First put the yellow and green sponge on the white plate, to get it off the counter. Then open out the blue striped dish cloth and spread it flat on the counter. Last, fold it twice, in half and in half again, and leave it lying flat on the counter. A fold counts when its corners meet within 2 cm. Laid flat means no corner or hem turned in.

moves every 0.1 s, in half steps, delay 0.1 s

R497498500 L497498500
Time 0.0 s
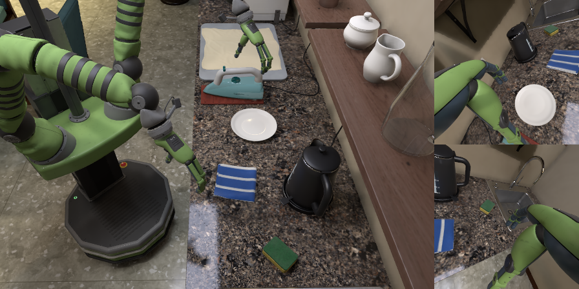C549 R478682382500600500572500430118t515472641i523610644m506610644e367607421 L534674506500600500429500570118t515527641i523390644m506390644e430602557

L493498486501504498500
L490498465502510494500m500501500
L485498443502518491500i500501500
L482500431503522490500
L483500424503524490500t500499500
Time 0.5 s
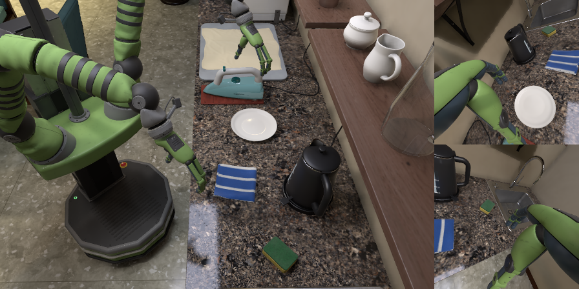C549 R478682383500600500572500430118t515472641i523610644m506610644e367607421 L534674503502600501432501573118t515528641i523390644m506390644e430602557

L484502422505524488500
L483502416503526487500t500497501i500502500m500502500
L482504415503528487500t500498501
L483506411503528487500t500500501i500501500m500501500
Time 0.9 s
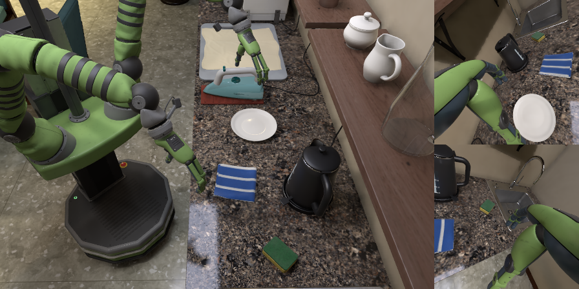C549 R478682382500600500572500430118t515472641i523610644m506610644e367607421 L532674490508600502442503581118t515526641i523391644m506391644e432602555

L483508408504530485500t500499500i500501500m500502500
L484510406504530485500t500501500m500501500
L481512404504532485500t500502500i500501500m500501500
L482514402504532485500
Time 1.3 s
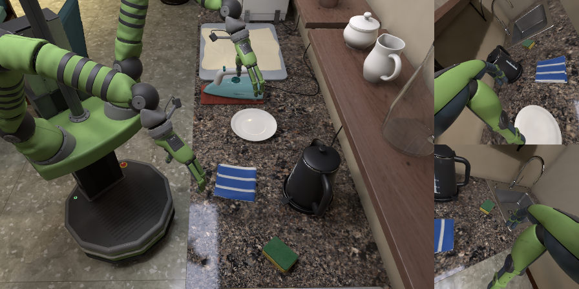C549 R478682382500600500572500430118t515472641i523610644m506610644e367607421 L530676476516599503456505590116t515524642i523393644m506393644e436602552

L483512398504534485500
L486514395504534483500
L487514393504536483500
L487518393504536483500t500497501i500502500m500501500
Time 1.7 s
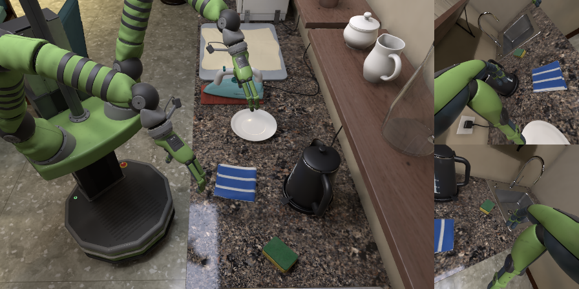C549 R478682382500600500572500430118t515472641i523610644m506610644e367607421 L529678460524597502473505596116t515525642i523393644m506393644e442603546

L488520395506536484500t500493502i500505501m500503500
L490522393506536484500t500498501i500501500m500501500
L491522394504536483500t500499500i500504500m500505500
L494520394504536483500t500503499i500499499m500501500
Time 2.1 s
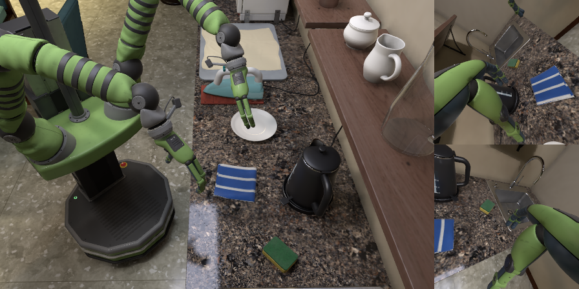C549 R478682382500600500572500430118t515472641i523610644m506610644e367607421 L528681443533594499493503600109t516520644i523397644m506395644e449604537

L494522394504538483500t500501500i500503500m500504500
L497524394501536483500i500499500m500499500
L498528395498536483500t500499500i500503500m500503500
L499532398496534483500i500499500m500499500
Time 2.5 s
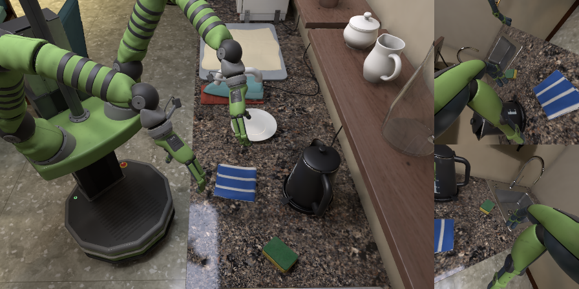C549 R478682382500600500572500430118t515472641i523610644m506610644e367607421 L528685426541591494514501599109t515522643i523398644m506398644e456607527

L499536398493534484500i500501500m500501500
L498540395491532485500i500501500
L498546395491532485500i500501500
L502550398491532485500t500499500i500501500
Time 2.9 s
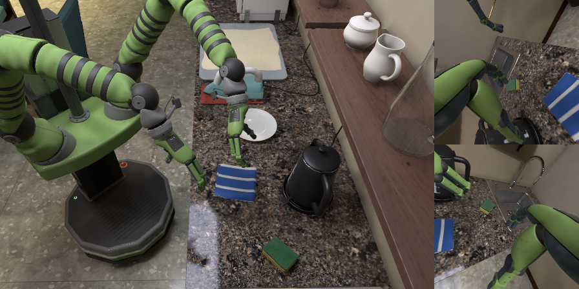C549 R478682382500600500572500430118t515472641i523610644m506610644e367607421 L528690409546587483532501595107t516520643i523399644m506398644e465613518

L502552403491532485500t500495501i500503500m500502500
L505554409491532485500t500499500i500501500m500501500
L507554413493532486500t500496501i500504500m500503500
L510556415493530486500t499500499i501500500m500501500
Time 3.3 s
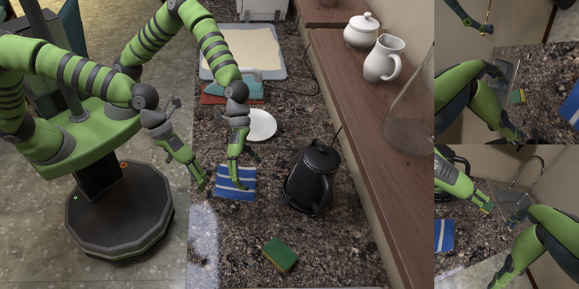C549 R478682382500600500572500430118t515472641i523610644m506610644e367607421 L529699392549583472548502588102t516517644i523401644m506400644e475622510

L514556421492530488500t500499500i500502500m500501500
L515556425492530488500t500495501i500505500m500503500
L519554430492528488500t500501500i500501500m500501500
L522552433493524489500t500497500i500502500m500502500
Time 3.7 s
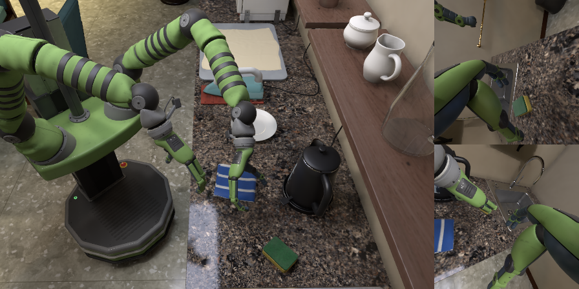C549 R478682382500600500572500430118t515472641i523610644m506610644e367607421 L531707379549578461562501579098t515516644i523404644m506402644e484635502

L527550436496518492500t500502499i500497500m500499500
L528548438498512496500t500501499
L530548442498508499500
L529550446498506499500i500499500
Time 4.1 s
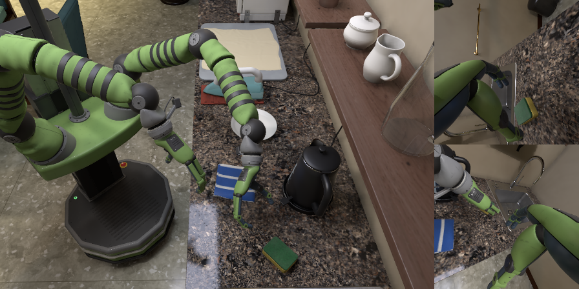C549 R478682382500600500572500430118t515472641i523610644m506610644e367607421 L536716368547575453571500571098t515515643i523403644m506402644e490648493

L531550450498504499500
L531548456498504499500
L532546459498504499500
L524536468
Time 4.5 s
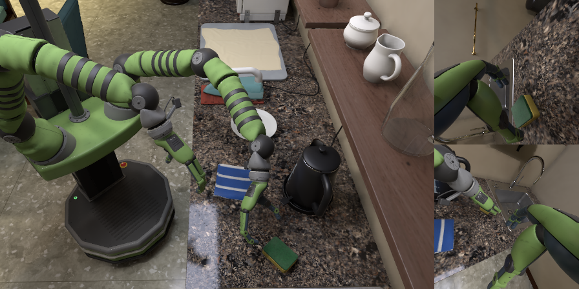C549 R478682382500600500572500430118t515472641i523610644m506610644e367607421 L541724359546575452573500569099t515516643i523402644m506402644e492661484

L514522480
hold
hold
hold
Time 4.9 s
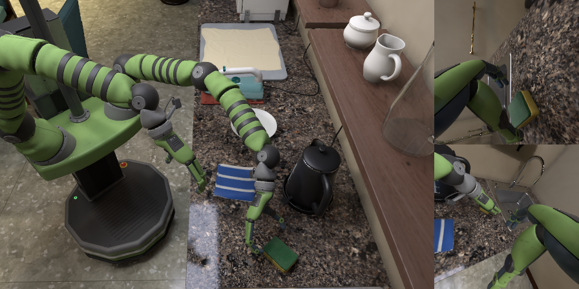C549 R478682382500600500572500430118t515472641i523610644m506610644e367607421 L544729355545574451574500568099t515516643i523402644m506402644e492669478

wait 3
L496496502
hold
hold
L496496502
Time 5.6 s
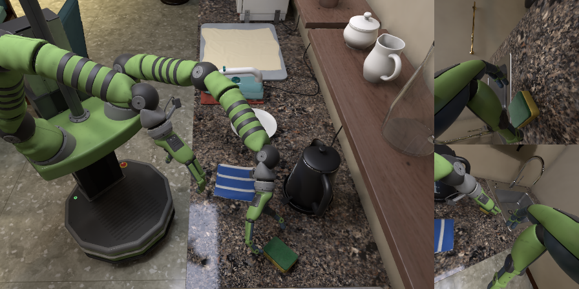C549 R478682382500600500572500430118t515472641i523610644m506610644e367607421 L544729355546574451574500568099t515516643i523402644m506402644e492668478

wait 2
L497500500
L501508496
L505518491
L510530488
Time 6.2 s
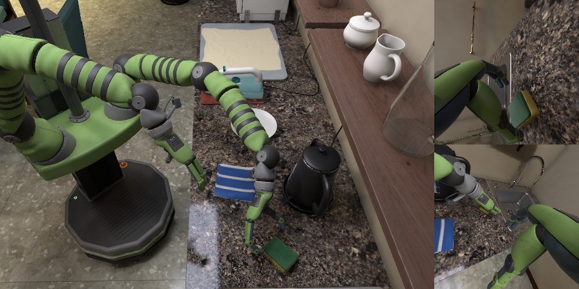C549 R478682382500600500572500430118t515472641i523610644m506610644e367607421 L544729355545574451574500568099t515516643i523402644m506402644e492669478

L516536484
L516538484
L515538481
L514536483
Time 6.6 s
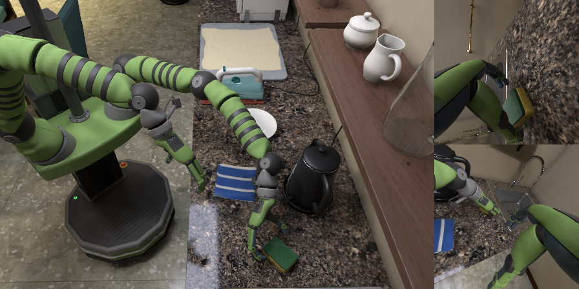C549 R478682382500600500572500430118t515472641i523610644m506610644e367607421 L547735352545574451574500568099t515516643i523402644m506402644e491675474

L513532485
L508522491
hold
hold
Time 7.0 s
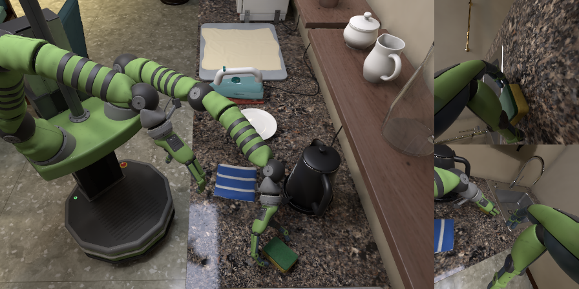C549 R478682382500600500572500430118t515472641i523610644m506610644e367607421 L549740350545574451574500568099t515516643i523402644m506402644e489684468

L499498502t500499501i500503500m500503500
Lt500497502i500504500m500505500
Lt500496502i500501500m501500500
L496498502t500492503i500506500m500503500
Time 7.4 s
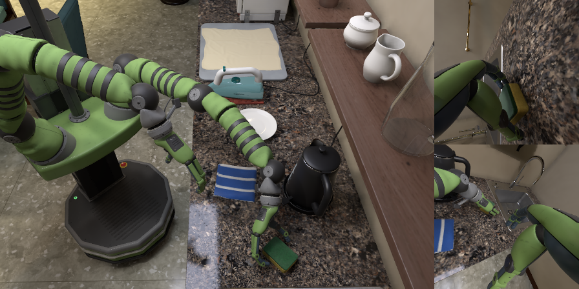C549 R478682382500600500572500430118t515472641i523610644m506610644e367607421 L549740350546574451574500568094t515514644i523405644m506405644e488684468

Lt500500501i500501500m500501500
Lt500498498i500505500m500505500
Lt500499497i500503500m500505500
Lt500496497
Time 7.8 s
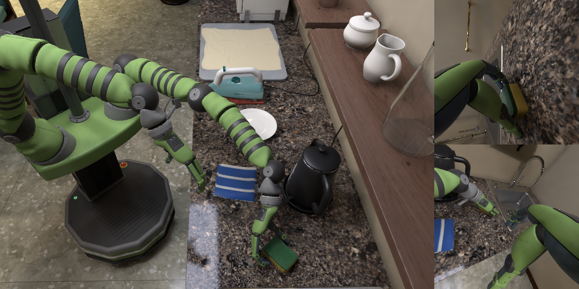C549 R478682382500600500572500430118t515472641i523610644m506610644e367607421 L549740350545574451574500568090t515513645i523409644m506408644e488684468

Lt500496499
Lt500499500i500501500
Lt500495502i500505500m500503500
Lt500498501i500502500m500502500
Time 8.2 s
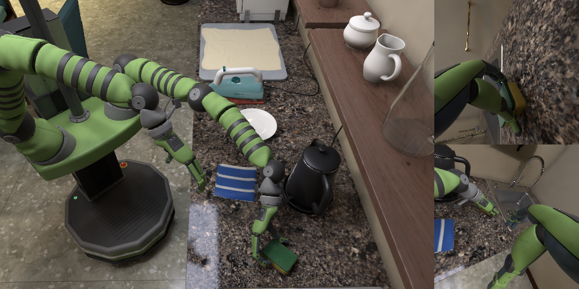C549 R478682382500600500572500430118t515472641i523610644m506610644e367607421 L549740350546574451574500568082t515508643i523412644m506411644e488684468

Lt500496501i500503500m500504500
Lt500498500
hold
Lt500496500i500505500m500505500
hold
Lt500491502i500510500m500505500
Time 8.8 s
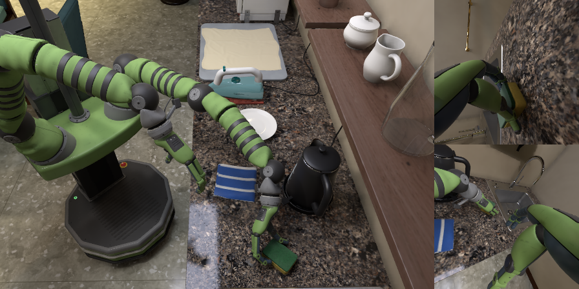C549 R478682382500600500572500430118t515472641i523610644m506610644e367607421 L549740350545574451574500568075t515505644i523415644m506416644e488684468

Lt500495501i500505500m500505500
Lt500495501i500505500m500505500
Lt500495501i500505500m500505500
hold
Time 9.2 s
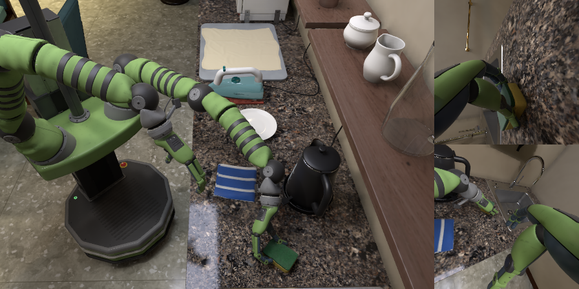C549 R478682382500600500572500430118t515472641i523610644m506610644e367607421 L549740350545574451574500568064t515500645i523420644m506421644e488684468

Lt500495501
Li500504499
Lt500485502i499511497m500506498
Lt501475503i498517496m500509497
Lm500509497
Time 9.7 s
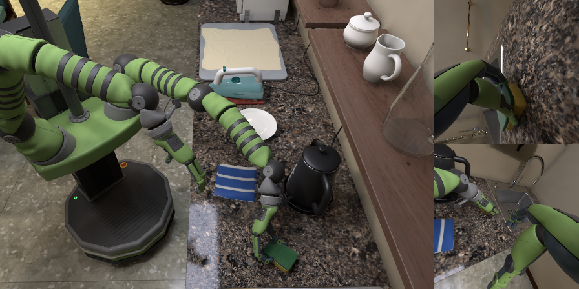C549 R478682382500600500572500430118t515472641i523610644m506610644e367607421 L549740350545574451574500568053t515493646i523426643m506425643e488684468

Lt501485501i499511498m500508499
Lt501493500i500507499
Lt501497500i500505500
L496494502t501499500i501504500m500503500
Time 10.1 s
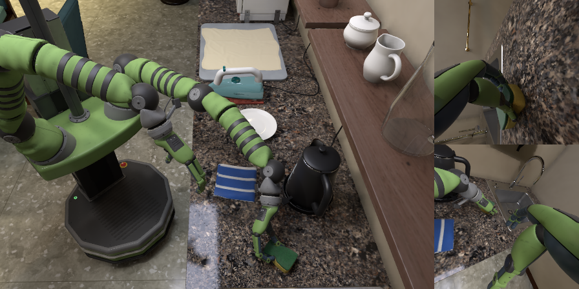C549 R478682382500600500572500430118t515472641i523610644m506610644e367607421 L549740350546574451574500568040t514486647i522431643m506430643e488684468

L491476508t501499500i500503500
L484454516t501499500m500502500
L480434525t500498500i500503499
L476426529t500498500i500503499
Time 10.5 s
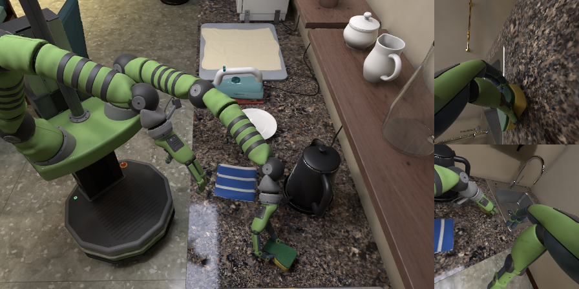C549 R478682382500600500572500430118t515472641i523610644m506610644e367607421 L548737351546574451574500568046t515491646i523430644m506430644e489681470

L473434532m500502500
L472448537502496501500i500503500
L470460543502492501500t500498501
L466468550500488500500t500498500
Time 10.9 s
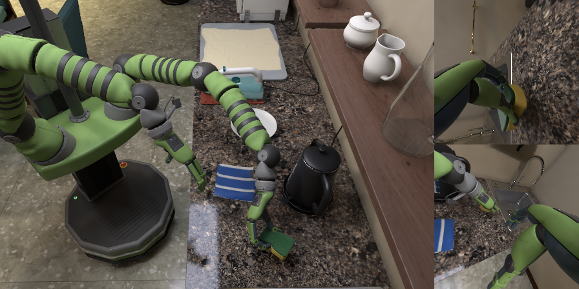C549 R478682382500600500572500430118t515472641i523610644m506610644e367607421 L544727356546574451573500568048t515492646i523428645m506429644e491669478

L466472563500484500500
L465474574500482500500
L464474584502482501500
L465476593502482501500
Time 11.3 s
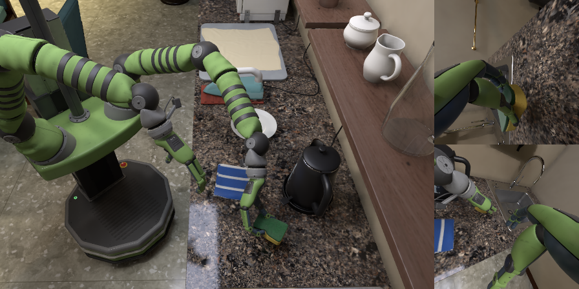C549 R478682382500600500572500430118t515472641i523610644m506610644e367607421 L540723366550574455567500575049t515493646i524428645m506429644e492655489

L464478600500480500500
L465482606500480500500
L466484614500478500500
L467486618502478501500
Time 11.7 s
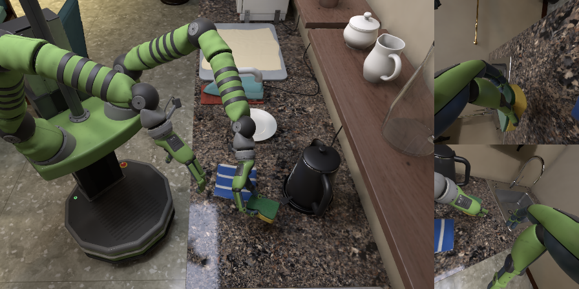C549 R478682382500600500572500430118t515472641i523610644m506610644e367607421 L535720381555574461558500581049t515493646i524428645m506429644e489641502

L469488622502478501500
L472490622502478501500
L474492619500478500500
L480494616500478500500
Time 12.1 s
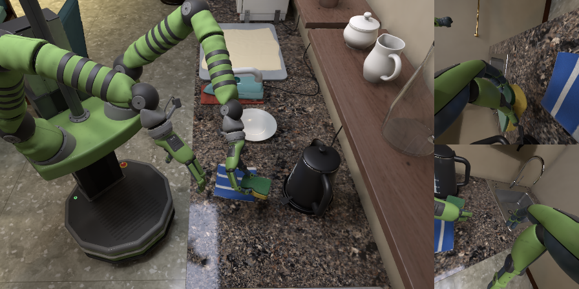C549 R478682382500600500572500430118t515472641i523610644m506610644e367607421 L531718401559574468548500588049t515493646i524428645m506429644e483629516

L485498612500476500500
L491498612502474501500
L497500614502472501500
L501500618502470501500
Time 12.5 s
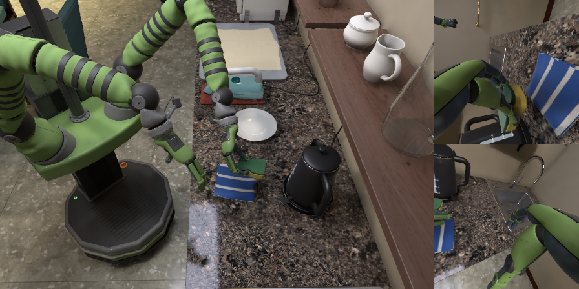C549 R478682382500600500572500430118t515472641i523610644m506610644e367607421 L529718419562574476536500593049t515493646i524428645m506429644e477622528

L504502620500470500500e457470558
L509504621501472498500e460474558
L513504620501472498500e463480558
L519506619501472498500e462480552
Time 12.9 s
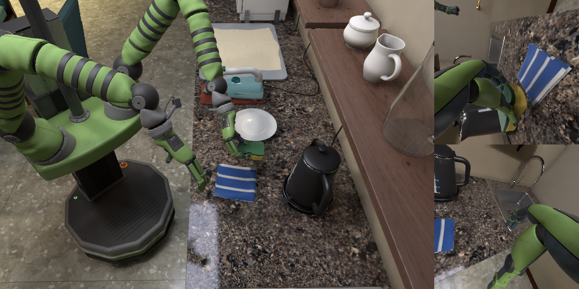C549 R478682382500600500572500430118t515472641i523610644m506610644e367607421 L530718439565574486521500598049t515493646i524428645m506429644e470616537

L520506617500472500500
L518510616500474500500
L516508609500474500500
L516508604500474500500
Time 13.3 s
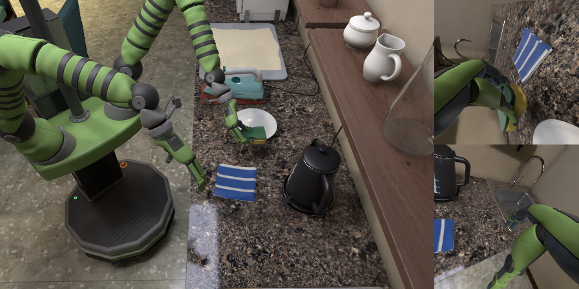C549 R478682382500600500572500430118t515472641i523610644m506610644e367607421 L534720458567574496506500600049t515493646i524428645m506429644e464613545

L512508595500474500500
L511510587502476501500
L508512579503476500500
L507514570503478500500
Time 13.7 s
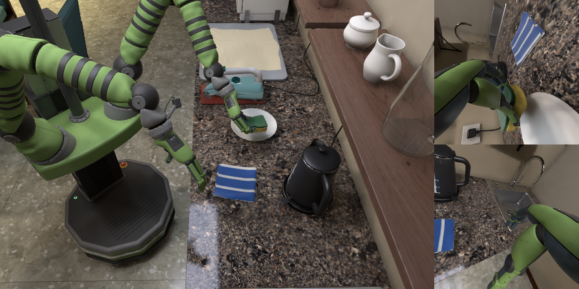C549 R478682382500600500572500430118t515472641i523610644m506610644e367607421 L536722473566575505492500600049t515493646i524428645m506429644e459611549

L504518561501480498500
L505526553500482500500
L505540548500484500500
L504554542500486500500
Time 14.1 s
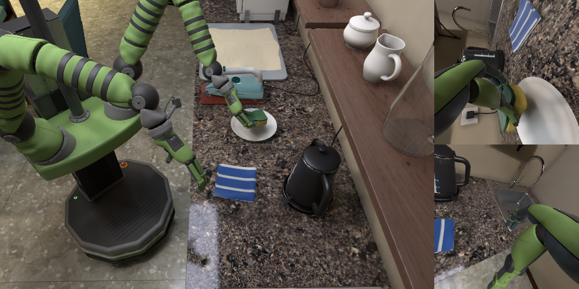C549 R478682382500600500572500430118t515472641i523610644m506610644e367607421 L538725483566574512482500598049t515493646i524428645m506429644e457610550

L504564537501486498500
L505566532501488498500
L501548521
L498526512
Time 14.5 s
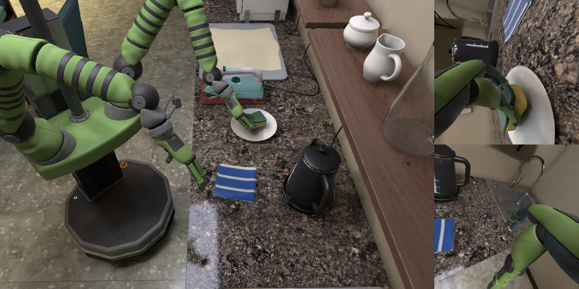C549 R478682382500600500572500430118t515472641i523610644m506610644e367607421 L539735489565574517474500597049t515493646i524428645m506429644e463615551

hold
L496500502
hold
hold
L497500500
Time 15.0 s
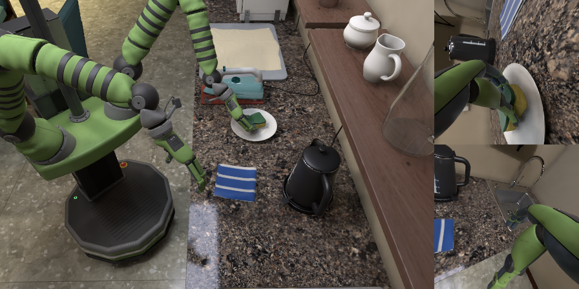C549 R478682382500600500572500430118t515472641i523610644m506610644e367607421 L539738490565574518474499596049t515493646i524428645m506429644e466617552

L497504500i500503499m500502499
Lt500499500i500501499m500500499
Lt500502500i500496499m500495499
Lt500504499i499494499m500492499
Lt500504499i499495499
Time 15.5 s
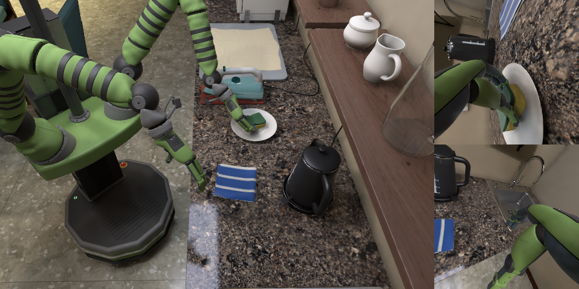C549 R478682382500600500572500430118t515472641i523610644m506610644e367607421 L539738490565574518474499596053t515494646i524425644m506427644e467617552

Lm500496500
Lt501504500i500498500m500496500
Lt501506499i500496500m499494500
Lt501506499i500496500
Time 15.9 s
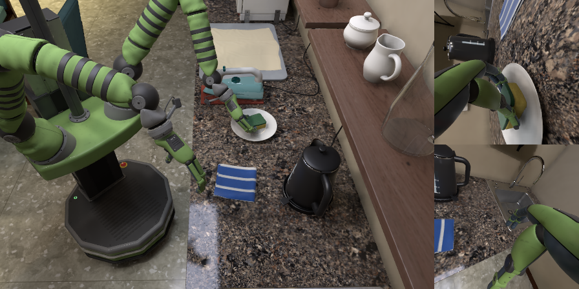C549 R478682382500600500572500430118t515472641i523610644m506610644e367607421 L539738490565574518474499596065t515499645i523418644m506419644e467617552

Lm500499500
Lt500505499i500496500m500498500
Lt500505499i500496500
Lt500505498i500495499m500496500
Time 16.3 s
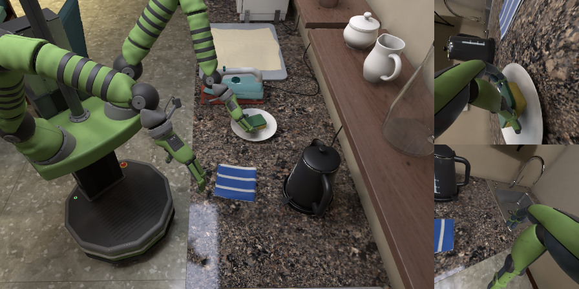C549 R478682382500600500572500430118t515472641i523610644m506610644e367607421 L539738490565574518474499596077t516506644i523413644m506415644e467617552

Lt500504499i500496500m500495500
Lt500502500i500498500
Lt500501500
hold
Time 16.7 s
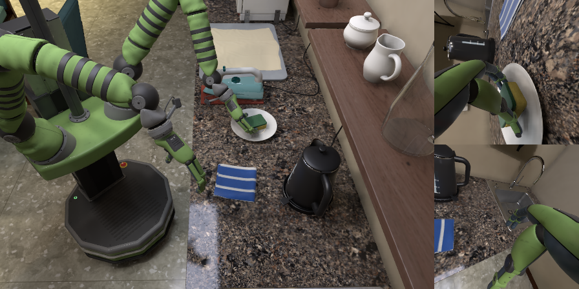C549 R478682382500600500572500430118t515472641i523610644m506610644e367607421 L539738490565574518474499596087t515511643i523408644m506409644e467617552

hold
L496494499
L487476497
L477456494
L471438491498500499500
L471430491499498502500t500498500i500503500m500502500
